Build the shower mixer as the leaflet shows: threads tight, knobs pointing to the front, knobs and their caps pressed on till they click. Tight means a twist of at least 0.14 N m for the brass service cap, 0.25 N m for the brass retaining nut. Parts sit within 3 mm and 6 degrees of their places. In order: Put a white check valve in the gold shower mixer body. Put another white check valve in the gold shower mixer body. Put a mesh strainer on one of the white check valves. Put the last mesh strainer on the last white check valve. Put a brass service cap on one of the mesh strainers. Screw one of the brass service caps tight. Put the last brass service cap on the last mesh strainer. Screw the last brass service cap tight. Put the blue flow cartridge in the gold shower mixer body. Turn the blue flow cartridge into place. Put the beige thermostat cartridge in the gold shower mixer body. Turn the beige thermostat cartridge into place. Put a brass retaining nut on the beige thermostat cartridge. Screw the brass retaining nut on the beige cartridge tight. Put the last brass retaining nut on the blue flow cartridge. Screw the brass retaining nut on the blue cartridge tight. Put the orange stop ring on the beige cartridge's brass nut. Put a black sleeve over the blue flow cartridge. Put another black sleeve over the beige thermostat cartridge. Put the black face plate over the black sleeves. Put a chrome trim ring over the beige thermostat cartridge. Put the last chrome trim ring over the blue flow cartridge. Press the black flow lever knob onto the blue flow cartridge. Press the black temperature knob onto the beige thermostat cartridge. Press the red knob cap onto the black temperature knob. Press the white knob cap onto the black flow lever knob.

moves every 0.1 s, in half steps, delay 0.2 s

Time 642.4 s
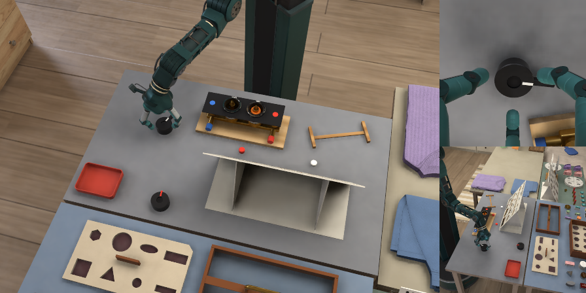C558 R438815474500600501583500555068t500458652i537521652m463521652e491750537

R500512500
R500512500
R500512500
R500512500
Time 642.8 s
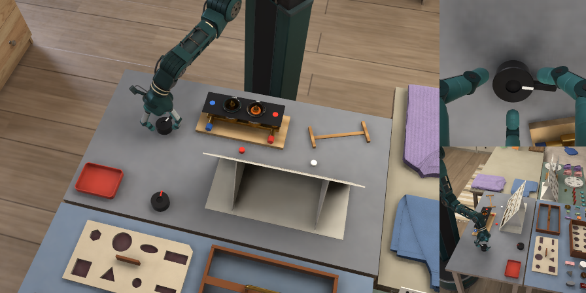C558 R438818474500600501583500555068t500458652i537521652m463521652e491750537

R500510500
R500510500
R500510500
R500510500
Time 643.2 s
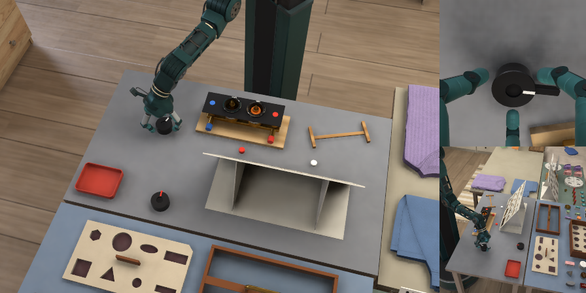C558 R438820474500600501583500555068t500458652i537521652m463521652e490749537

hold
hold
R500500500
hold
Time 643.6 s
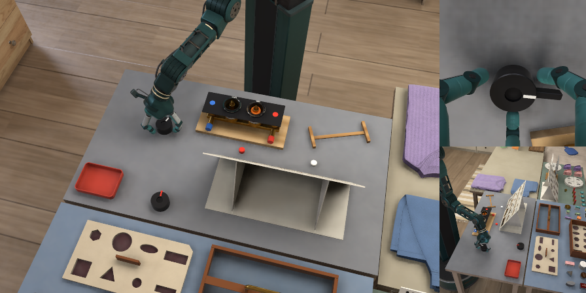C558 R438822474500600501583500555068t500458652i537521652m463521652e490749536

Rt500502500i498499500m502499500
Rt500505500i496498500m504498500
hold
Rt500505500i496498500m504498500
Rt500505500i496498500m504498500
Rt500505500i496498500m504498500
Rt500505500i496498500m504498500
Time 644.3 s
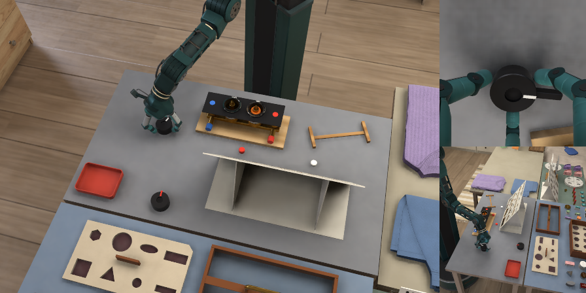C558 R438822474500600501583500555059t500463652i533519652m467519652e490749536

Rt500499500i501500500m504498500
Rt500504499i496497499m504498499
Rt500512496i486492495m513492495
Rt500520493i477486490m521488491
Rt500521492i475485489m524486489
hold
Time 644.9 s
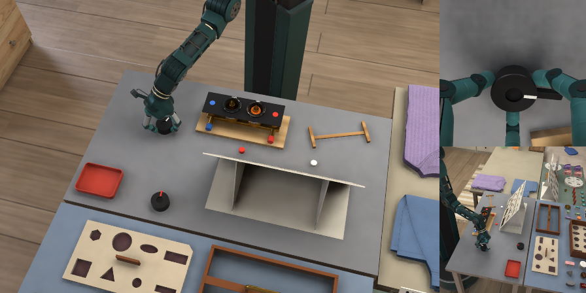C558 R438822474500600501583500555052t500467652i530518652m471517652e490749536

hold
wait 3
R499490502
R502476501
R513458500500498500500
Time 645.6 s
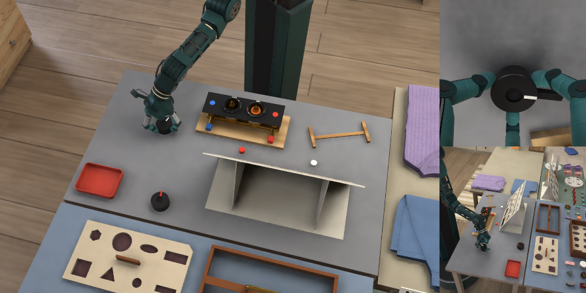C558 R438822474500600501583500555049t500468652i530517652m472516652e490749536

R530446497500494500500
R547440496500490500500
R555438494500488500500
R559440494501488498500
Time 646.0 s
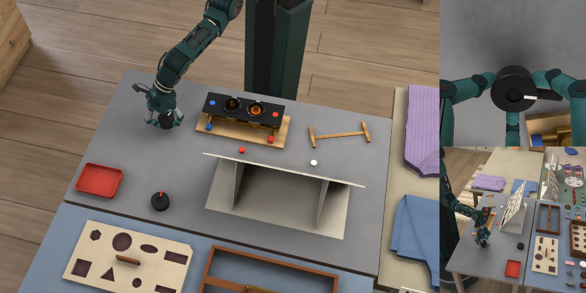C558 R442813474499600500582500557049t500468652i530517652m472516652e492750539

R559442494501488498500
R564452501501488498500
R572462509501486498500
R578472514501486498500
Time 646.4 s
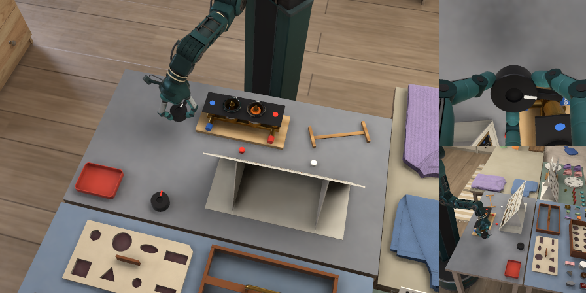C558 R454801473499600500577500564049t500468652i530517652m472516652e496750543

R581478513500486500500
R582482514500486500500
R581482513501486498500
R581484513501486498500i476485489
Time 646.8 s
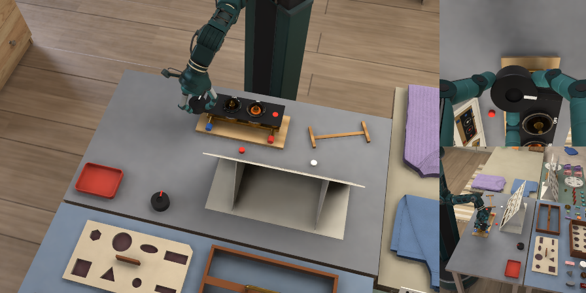C558 R471795476499600500570501572049t500468652i530517652m472516652e499750550

R581486513501486498500i476485489
R581492513501488498500i476485489
R572500512499490497500i476485489
R547510508i476485489
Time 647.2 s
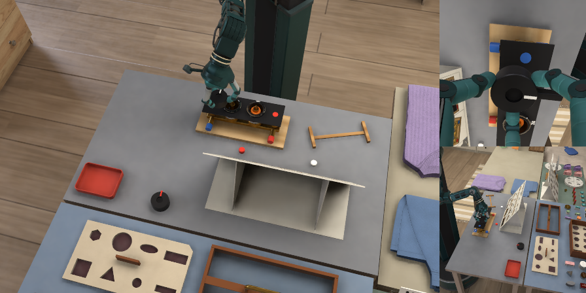C558 R487792479499600500562501578049t500468652i530517652m472516652e498750556

R523516503501498498500i476484489
R507512499i476484489
R501506498i476484489
Ri476484489
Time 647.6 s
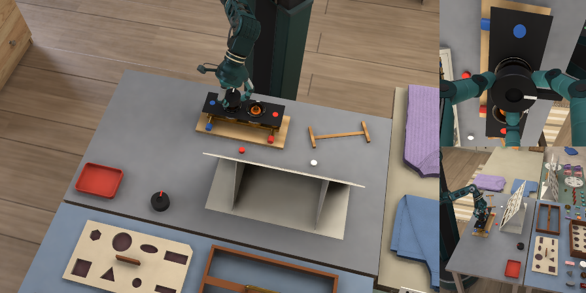C558 R496794481499600500559500581049t500468652i530517652m472516652e495750558

Ri476484489
Ri476484489
R499500502i477484489
R499502502i477484489
R499504502i477484489
Ri477484489
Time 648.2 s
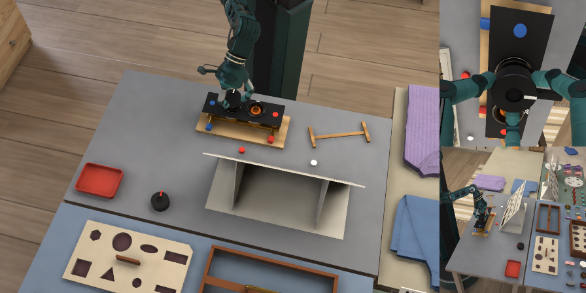C558 R496794480500600500559500581049t500468652i530517652m472516652e496750558

R499502502i477484489
R499500502i477484489
Ri477484489
Ri477484489
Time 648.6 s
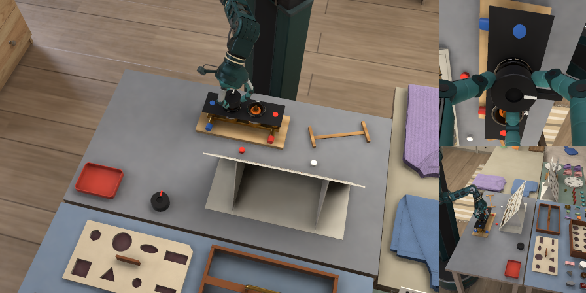C558 R496795481500600501559500581049t500468652i530517652m472516652e495749559

Ri477484489
R500500500i477484489
R500502500i477484489
R500504500i477484489m523487490
R500506500i477484489
R500506500i477484489
R500508500i477483489
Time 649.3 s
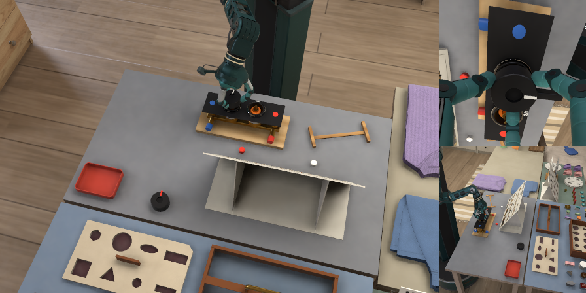C558 R496795481500600501559500581049t500468652i530517652m472516652e495749559

R500508500i477483489
R500508500i477483489
R500506500i477483489
R500506500i477483489
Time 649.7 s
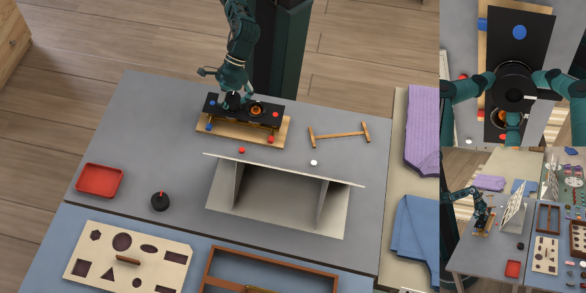C558 R496797481500600501559500581049t500468652i530517652m472516652e495749559

R500508500i477483489
R498508499i477483489
R500500500i477483489
Ri477483490m523487490
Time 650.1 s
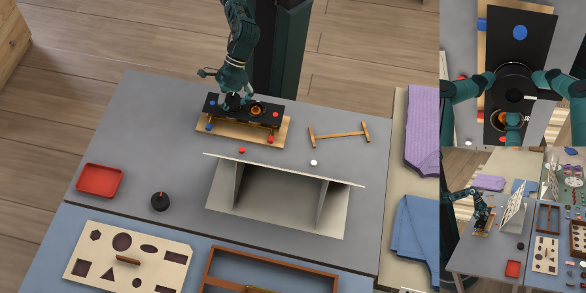C558 R496798481500600500559500580049t500468652i530517652m472516652e495749559

Ri477483489
Ri477483489
Ri477483489
Ri477483489
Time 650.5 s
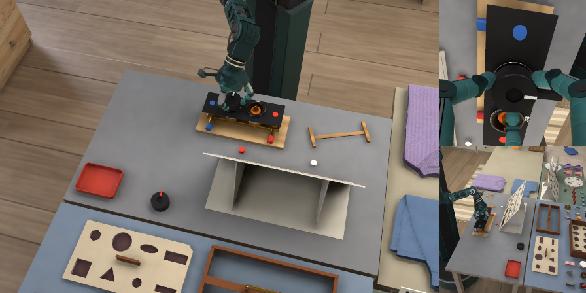C558 R496798481500600501559500580049t500468652i530517652m472516652e495749559

Ri477483489
Ri477483489
Ri477483489
R500502500i477483489m523488490
Ri477483489
Ri477483489
R500504500i477483489
R498506499i477482489
R497506501i477482489m523488490
Ri477482489m523488490
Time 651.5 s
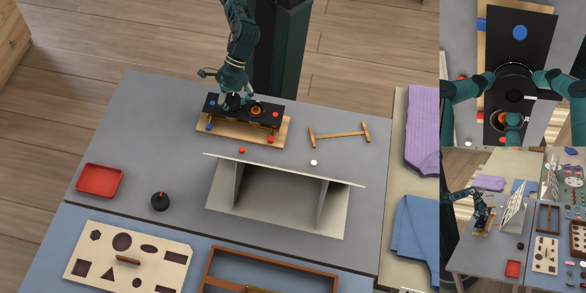C558 R496799481500600500559500581049t500468652i530517652m472516652e495749559

R499508502i477482489m523488490
Ri477482489m523488490
R498500499i477482489m523488490
Ri477482489m523488490
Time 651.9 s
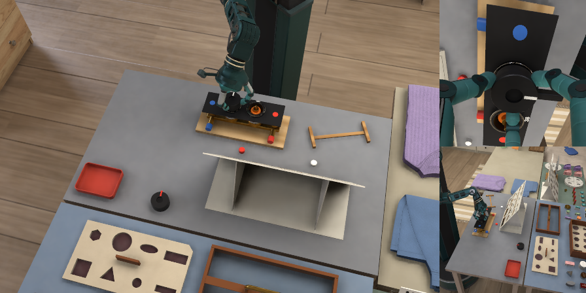C558 R496799481500600500559500581049t500468652i530517652m472516652e495749559

Ri477482489m523488490
Ri477482489m523488490
Ri477482489m523488490
Ri477482489m523488490
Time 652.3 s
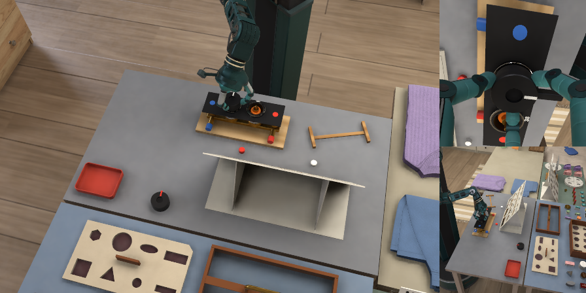C558 R496798481500600500559500581049t500468652i530517652m472516652e495749559

Ri477482489m523488490
R499500502i477482489m523488490
Ri477482489m523488490
Ri477482489m523488490
R497498501i477482489m523488490
Ri477482489m523488490
R500498500i477482489m523488490
R500496500i477482489m523488490
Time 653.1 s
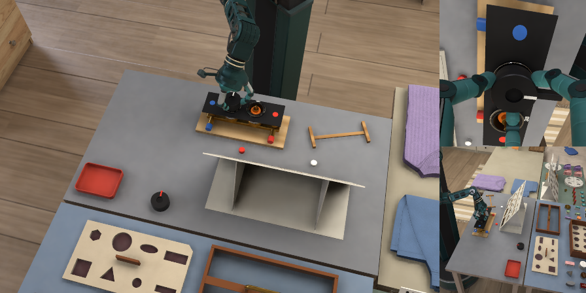C558 R496798481500600500559500581049t500468652i530517652m472516652e495749559

Ri477482489m522488490
R500500500i477482489m522488490
Ri477482489m523488490
Ri477482489m522488490
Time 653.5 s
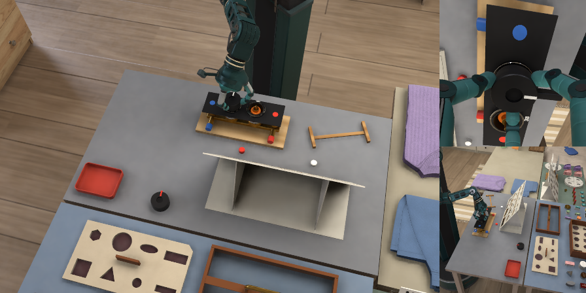C558 R496798481500600501559500581049t500468652i530517652m472516652e495749559

Ri477482489
Ri477482489m522488490
Ri477482488m522488490
Rt501519493i478484490m521489491
Rt500509497i489491496m511494496
Rt500499500i500500501m500500501
Ri501500500m499500500
Rt500499500i501501500m499501500
Rt500499499i501501499m499501499
Rt500497500i502501500m498501500
Rt500492500i506504500m493504500
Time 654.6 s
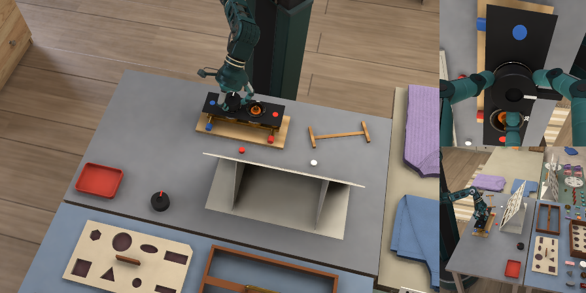C558 R496798481500600501559500581054t500466652i532518652m470517652e495749559

Rm494503500
Ri503502500
Rm498501500
hold
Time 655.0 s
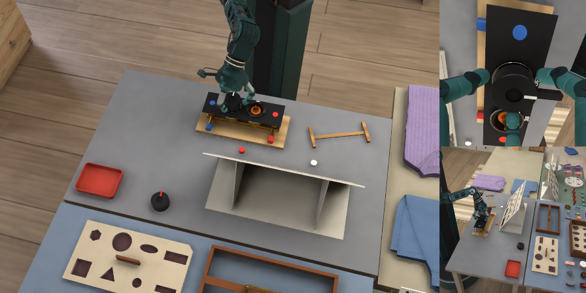C558 R496798481500600501559500581067t500459652i537521652m464521652e495749559

hold
R498488499
R496476498
R489462490
R479454479
R463456462500502500500
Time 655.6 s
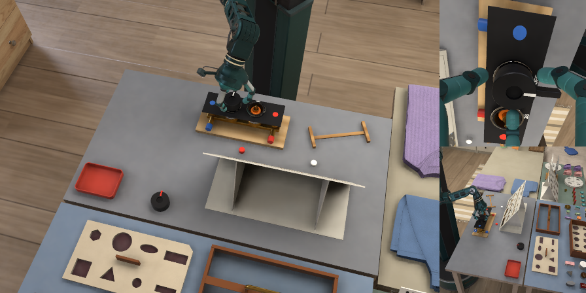C558 R496796481500600500559500581068t500458652i537521652m464521652e496749559

R448464447500504500500
R440468441500506500500
R438468440
R440468441500504500500
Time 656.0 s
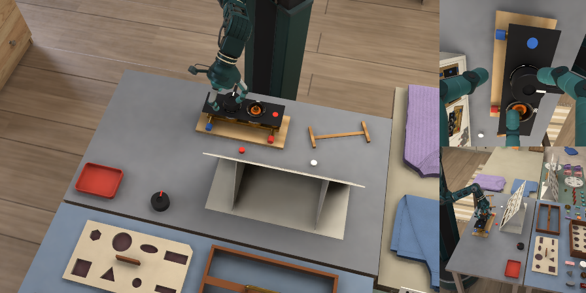C558 R489788474500600500560500580068t500458652i537521652m463521652e497750550

R440470441500504500500
R443472440499504502500
R443474440499504502500
R445478435
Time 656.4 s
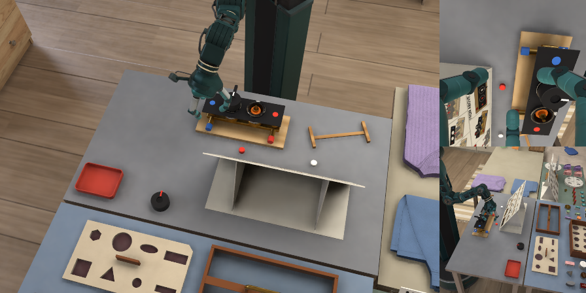C558 R476781461501600501563499578068t500458652i537521652m463521652e496749534

R445484430
R450488426
R456488422
R458486423
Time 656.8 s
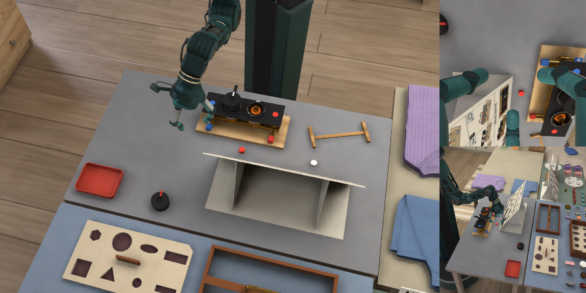C558 R465777448500600501564499577068t500458652i537521652m463521652e491746519

R456486422
R455486424497498501500
R453486423
R456488422500498500500
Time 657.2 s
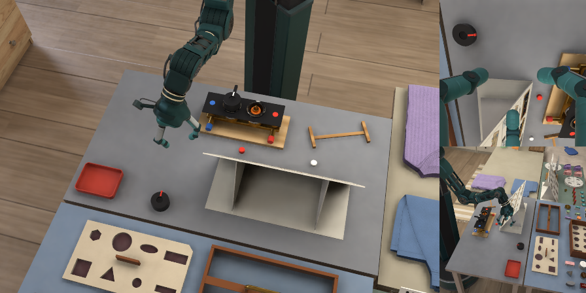C558 R455774431500600501564499577068t500458652i537521652m463521652e485738504

R458488423500498500500
R459488426497498501500
R461488431
R470490449
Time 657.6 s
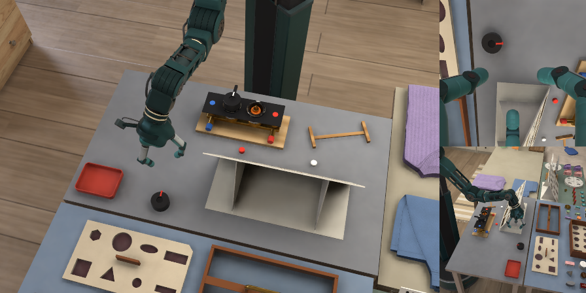C558 R446772415501600501563498578068t500458652i537521652m463521652e478726490

R482492469
R494498486
R498498495
hold
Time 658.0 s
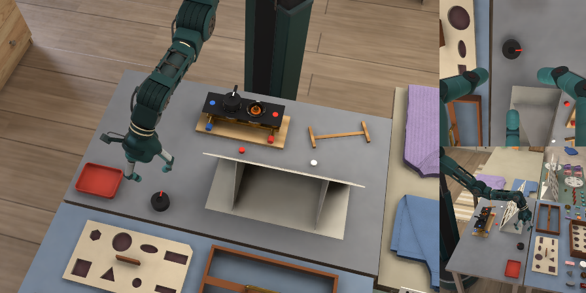C558 R440770404501600501563499578068t500458652i537521652m463521652e473713480

R500500500500498500500
hold
hold
hold
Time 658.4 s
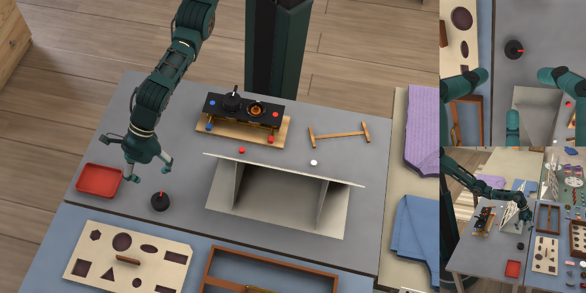C558 R440770404500600500562500578068t500458652i537521652m463521652e473712479

R500506500e502508501
R500516500e502518501
R500528500e502530501
R500538500e502540501
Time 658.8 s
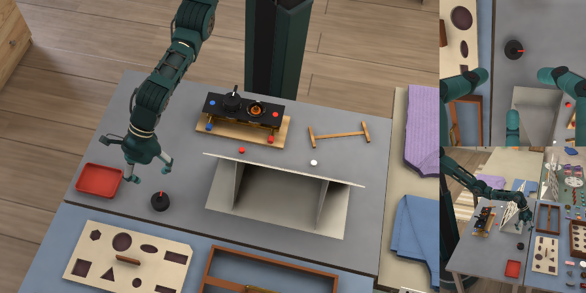C558 R440771403500600500562500578068t500458652i537521652m463521652e473712479

R500550500e502546501
R500558500e502546501
R500552500e500546500
R500548500e500546500
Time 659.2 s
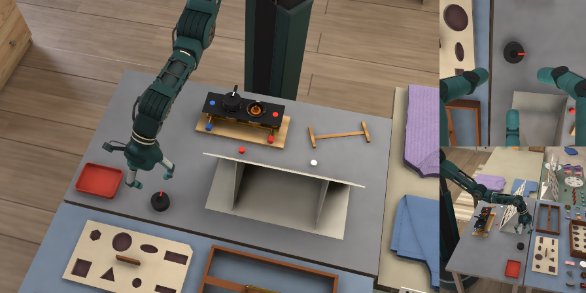C558 R440780403500600500562500578068t500458652i537521652m463521652e473720479

R500544500e502548501
R499548502e502548501
R500546500e502546501
R500546500e500546500
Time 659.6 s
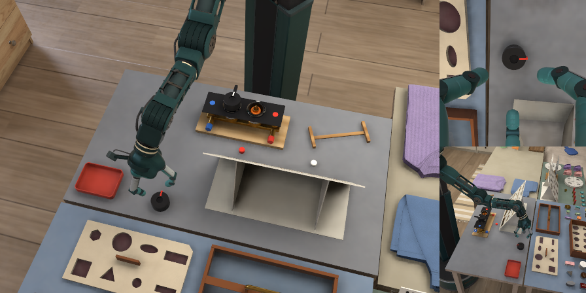C558 R440790403500600500562500578068t500458652i537521652m463521652e473729479

R500544500e500546500
R500542500e502546501
R500544500e500546500
R500548500e500546500
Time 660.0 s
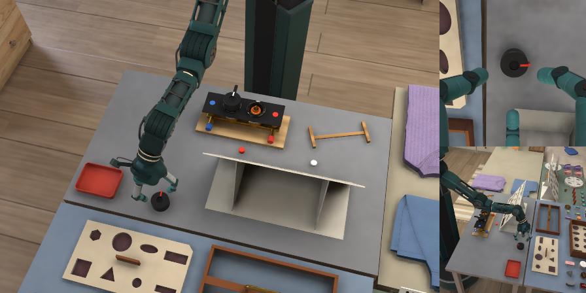C558 R440800404500600500562500578068t500458652i537521652m463521652e473739479

R500546500e500546500
R500546500e502546501
R500542500e502546501
R499536502e502546501
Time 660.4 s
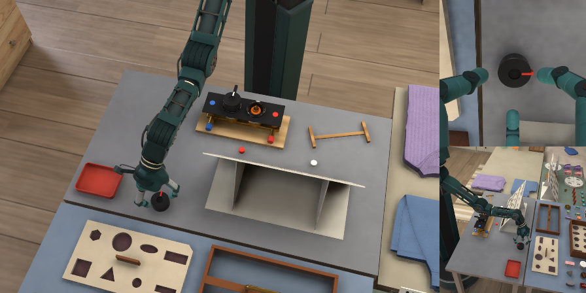C558 R440809403500600500562500578068t500458652i537521652m463521652e473749479

R500524500e500538500
R500512500
hold
hold
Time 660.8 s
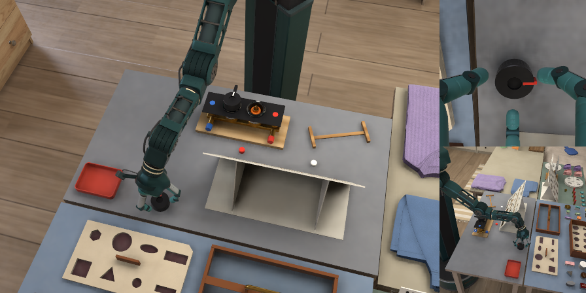C558 R440816404500600500562500578068t500458652i537521652m463521652e473758479

hold
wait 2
R499504502
R501508503500498500500
R501510503
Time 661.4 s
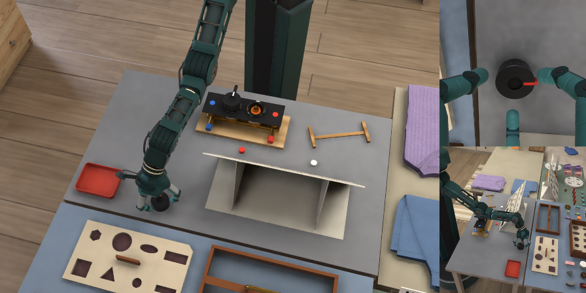C558 R440816403500600500562500578068t500458652i537521652m463521652e473758479

R501512503500498500500
R501512503500498500500
R502512501500498500500
R502512501
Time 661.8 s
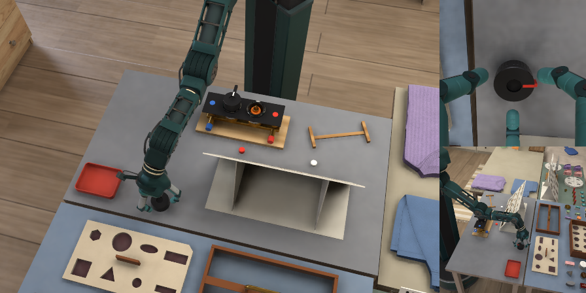C558 R440818404500600500561500579068t500458652i537521652m463521652e473759480

R502512501
R500514500
R500512500
R500510500
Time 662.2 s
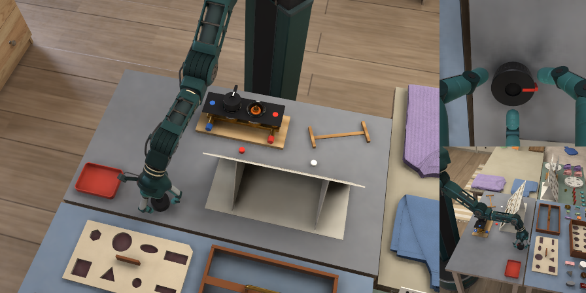C558 R440820404500600500560499580068t500458652i537521652m463521652e473759480

R500508500
hold
hold
Rm501500500
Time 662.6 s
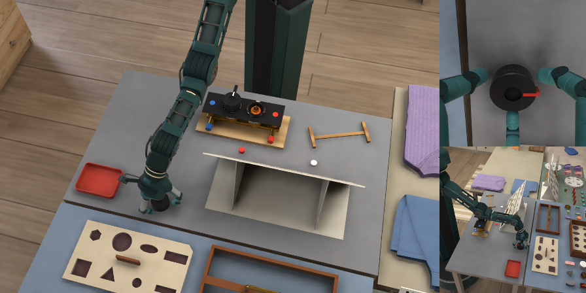C558 R440822404500600500560500580068t500458652i537521652m463521652e473759480

Rt500504500i496498500m504498500
hold
Rt500504500i496498500m504498500
Rt500504500i496498500m504498500
Rt500504500i496498500m504498500
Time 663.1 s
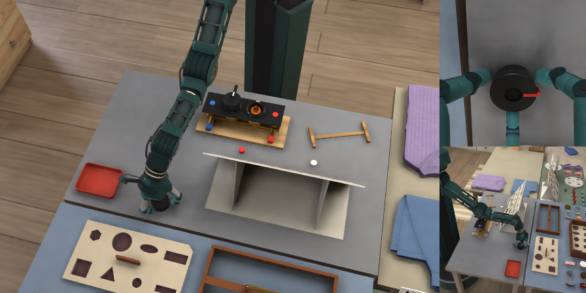C558 R440822404500600500560500580062t500461652i534520652m466519652e473759480

Rt500504500i496498500m504498500
Rt500504500i496498500m504498500
Rt500499500i501500500m504498500
Rt500505499i493496498m506496498
Rt500513496i483490494m515491494
